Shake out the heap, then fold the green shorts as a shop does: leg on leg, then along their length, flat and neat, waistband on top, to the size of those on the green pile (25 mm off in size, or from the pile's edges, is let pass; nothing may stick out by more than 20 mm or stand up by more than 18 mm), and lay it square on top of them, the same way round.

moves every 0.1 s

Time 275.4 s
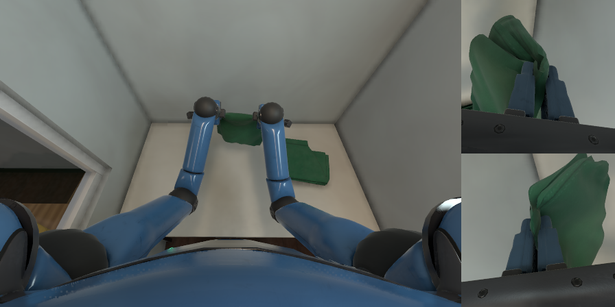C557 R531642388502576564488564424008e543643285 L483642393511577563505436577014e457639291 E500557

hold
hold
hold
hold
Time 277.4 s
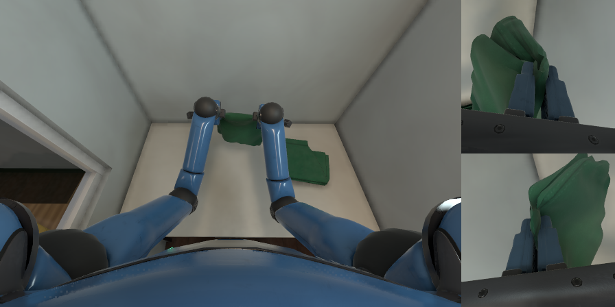C557 R531642388502576564488564424008e542643285 L483642393511577563505436577014e457639291 E500557

hold
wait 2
B500498500
B501491499
B501481498
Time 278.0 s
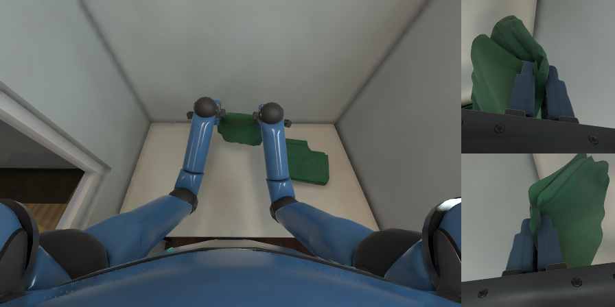C557 R531642388503576564489564424008e544643286 L483642394511577563505436577014e458639291 E500557

B501471496
B502463495
L506498499 B503455495
B503449494
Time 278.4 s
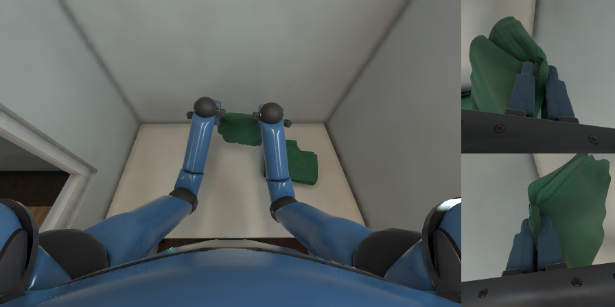C557 R531642388503576564489564424008e543643286 L483642393511577563505436577014e457639291 E500557

B502445493
B502442493
B503440493
B503441493
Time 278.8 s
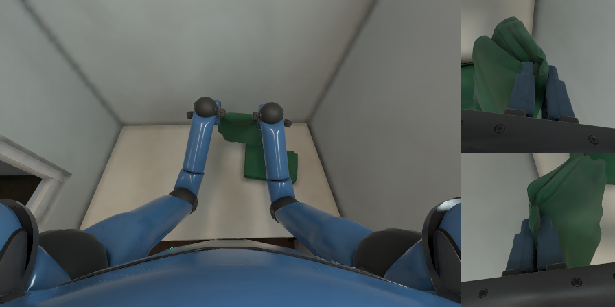C557 R531642388503576564489564424008e543643285 L483642393511577563505436577014e457639291 E500557

B503443493
B503447494
B503452494
R498498499501501499500 B502459495
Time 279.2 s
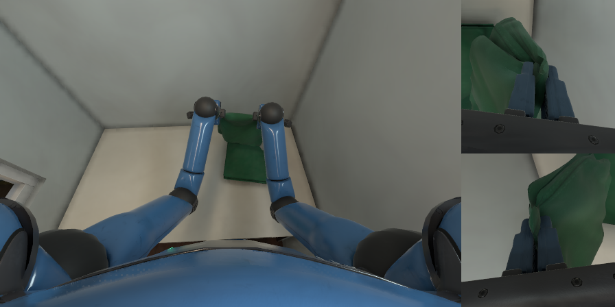C557 R531642388502577564488564424008e541643285 L482642393510577563505436577014e456639291 E500557

R497498499 B501467496
B501476497
B501486498
hold
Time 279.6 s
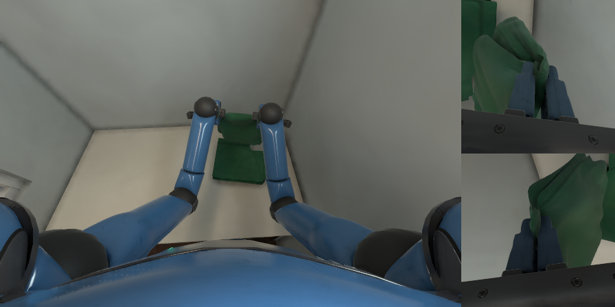C557 R530642388503576565488565425008e541643285 L482642393510577563505436577014e456639291 E500557

hold
hold
hold
hold
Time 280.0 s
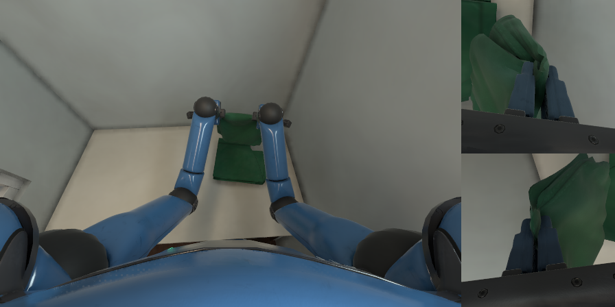C557 R531642388504576565489565425008e543643285 L483642393511577563505436577014e458639291 E500557

hold
hold
hold
hold
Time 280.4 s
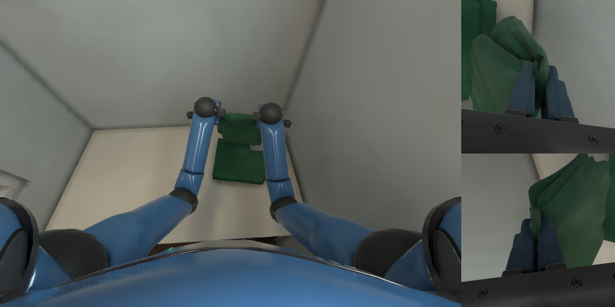C557 R531642388503576565488565425008e542643285 L483642393511577563505436577014e456639291 E500557

hold
hold
hold
hold
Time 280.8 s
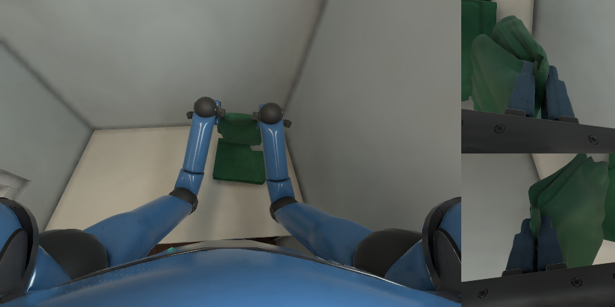C557 R531642388503576565488565425008e542643285 L483642393511577563505436577014e457639291 E500557

hold
hold
R501499504 L500500503
R502500509 L502500508
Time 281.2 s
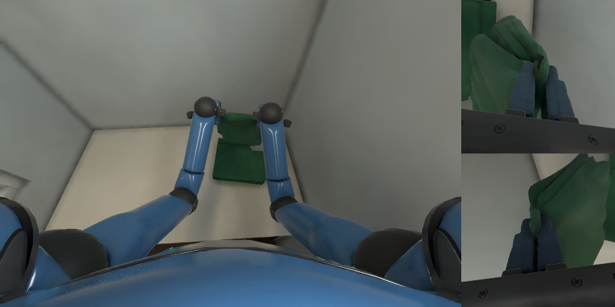C557 R531642388503576565488565425008e542643286 L483642394511577563505436577014e457639291 E500557

R503502515500499500500 L503501513500499500500
R505503518 L504504516
R505505518 L504506517
R503507517501499500500 L503507515501499500500
